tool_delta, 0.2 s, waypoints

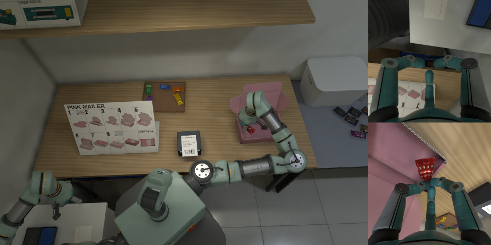R 261 1072 600, -2 100 8, -98 0 -19, 3, tips 0 -8 144, 13 2 145, -3 7 142. L -518 1031 233, 0 100 0, -76 0 -65, 21, tips 0 18 132, 16 -10 133, -16 -9 133. Base. Camera 1192, -3 86 50, 100 4 0

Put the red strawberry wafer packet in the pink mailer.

R511460502501499506497t500508495i482495490m508491494 L499500500500500500499t500499500i500500500m499500500 B500500500
